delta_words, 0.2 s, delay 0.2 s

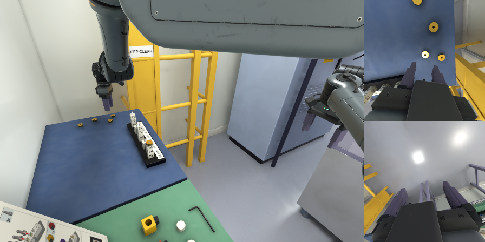R 497 341 518, 0 100 0, 27 0 -96, 94. L -396 436 899, 1 100 0, -6 0 100, 43. Base. Camera 538, 2 50 87, 100 -3 0

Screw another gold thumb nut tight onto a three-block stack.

R right 0 L left 9 down 21 tipaway 0 B500500500
